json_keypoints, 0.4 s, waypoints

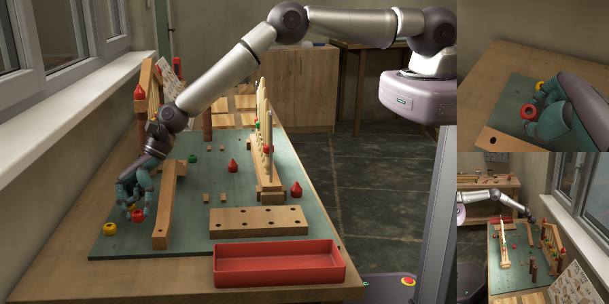R 778 176 66, -14 51 -85, 98 -3 -17, 13, tips 15 26 124, 15 65 126, 6 44 66, -10 42 58, -22 41 53. Base. Camera 583 987 510, -2 -94 -35, -100 3 -3
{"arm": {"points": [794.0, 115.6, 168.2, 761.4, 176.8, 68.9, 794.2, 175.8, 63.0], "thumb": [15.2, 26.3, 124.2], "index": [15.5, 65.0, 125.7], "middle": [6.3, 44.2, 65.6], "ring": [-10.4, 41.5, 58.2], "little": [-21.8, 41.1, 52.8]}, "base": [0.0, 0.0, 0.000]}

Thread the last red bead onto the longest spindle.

{"arm": {"points": [788.0, 70.5, 259.9, 778.0, 136.0, 159.3, 796.9, 130.6, 155.9], "thumb": [15.3, 31.7, 123.2], "index": [16.1, 58.6, 123.9], "middle": [6.2, 44.4, 65.9], "ring": [-10.6, 41.6, 58.2], "little": [-21.5, 41.2, 52.8]}}
